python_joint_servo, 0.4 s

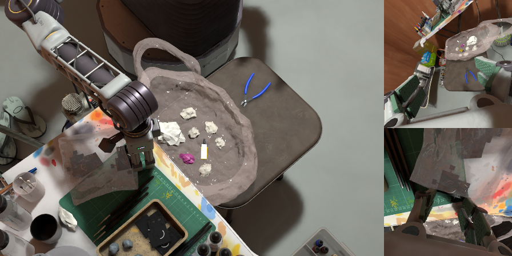R joints 66 62 -49 74 71 -106 -61, 609 -559 701, -1 -4 -100, -91 41 -1, 59. L joints 19 14 -18 136 46 -87 144, 488 16 775, 48 -71 -51, -86 -29 -41, 112. Torso joints 21. Camera 980 -718 1698, -31 27 -91, 64 77 1
right.servo_j([1.155, 1.087, -0.862, 1.292, 1.246, -1.844, -1.064])
right.gripper.move(0.059)
left.servo_j([0.325, 0.248, -0.306, 2.380, 0.799, -1.523, 2.507])
left.gripper.move(0.112)
torso.move(0.021)

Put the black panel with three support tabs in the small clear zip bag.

right.servo_j([1.148, 1.089, -0.863, 1.293, 1.248, -1.838, -1.074])
right.gripper.move(0.052)
